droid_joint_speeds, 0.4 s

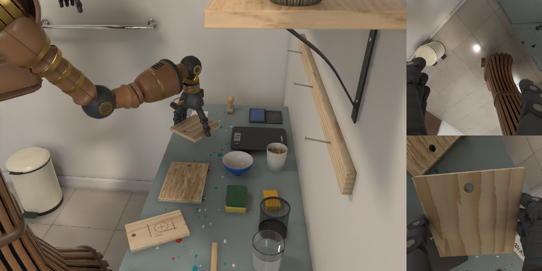R joints 29 -6 69 -5 -98 -98, 611 -179 107, 0 1 -100, -19 98 1, 125, tips 0 -75 145, 23 68 147, 0 68 147, -23 68 147. L joints -11 141 121 -48 57 -67, 435 370 486, 0 0 -100, 0 -100 0, 126, tips 0 76 145, 23 -74 147, 0 -74 147, -23 -74 147. Torso joints 911. Camera -31 -1119 777, 50 68 -53, 79 -61 -3

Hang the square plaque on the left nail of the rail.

[0.00, 0.16, 0.08, 0.41, 0.03, 0.23, 0.13, 0.000, 0.000, 0.000, 0.000, 0.000, 0.000, 0.000, 0.000, 0.000, 0.000, 0.000, 0.000, 0.00, 0.00, 0.00, 0.00, 0.00, 0.00, 0.00, 0.000, 0.000, 0.000, 0.000, 0.000, 0.000, 0.000, 0.000, 0.000, 0.000, 0.000, 0.000, 0.000]
